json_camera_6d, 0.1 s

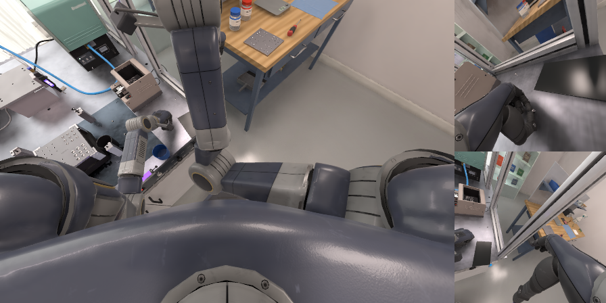R -60 -205 400, 0 36 93, -2 -93 36, 96, tips 15 -12 123, 21 106 124, 4 106 125, -13 107 122, -28 104 102. L -305 -140 811, 0 31 95, -14 94 -30, 0, tips 17 -38 106, 19 -52 108, 6 -43 74, -10 -40 66, -21 -39 59. Camera 702, 0 -36 -93
{"right": {"position": [-0.060, -0.205, 0.400], "rotation": [-1.000, 0.018, -0.005, -0.019, -0.932, 0.363], "gripper": 0.096, "thumb": [0.015, -0.012, 0.123], "index": [0.021, 0.106, 0.124], "middle": [0.004, 0.106, 0.125], "ring": [-0.013, 0.107, 0.122], "little": [-0.028, 0.104, 0.102]}, "left": {"position": [-0.305, -0.140, 0.811], "rotation": [0.990, 0.132, -0.046, -0.140, 0.943, -0.303], "gripper": 0.000, "thumb": [0.017, -0.038, 0.106], "index": [0.019, -0.052, 0.108], "middle": [0.006, -0.043, 0.074], "ring": [-0.010, -0.040, 0.066], "little": [-0.021, -0.039, 0.059]}}

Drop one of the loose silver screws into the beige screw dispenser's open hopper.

{"right": {"position": [-0.060, -0.205, 0.400], "rotation": [-1.000, 0.018, -0.006, -0.019, -0.932, 0.362], "gripper": 0.096, "thumb": [0.015, -0.012, 0.123], "index": [0.021, 0.106, 0.124], "middle": [0.004, 0.106, 0.125], "ring": [-0.013, 0.107, 0.122], "little": [-0.028, 0.104, 0.102]}, "left": {"position": [-0.306, -0.144, 0.803], "rotation": [0.990, 0.132, -0.046, -0.140, 0.942, -0.306], "gripper": 0.001, "thumb": [0.018, -0.040, 0.104], "index": [0.020, -0.048, 0.106], "middle": [0.007, -0.043, 0.072], "ring": [-0.010, -0.040, 0.063], "little": [-0.021, -0.039, 0.057]}}
